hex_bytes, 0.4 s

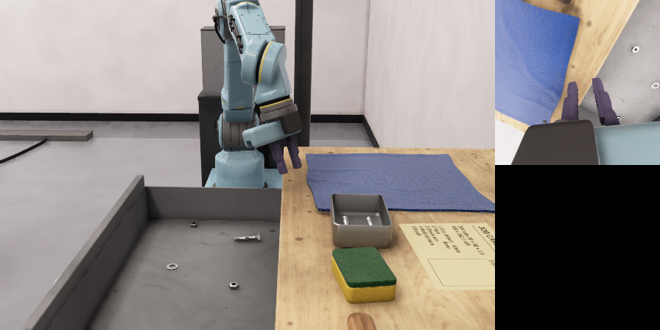R 83 346 1012, 28 94 -19, -85 15 -50, 21. Camera 563, 0 33 95, 100 1 0

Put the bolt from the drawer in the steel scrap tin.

52A87E7ED88B7854849C5
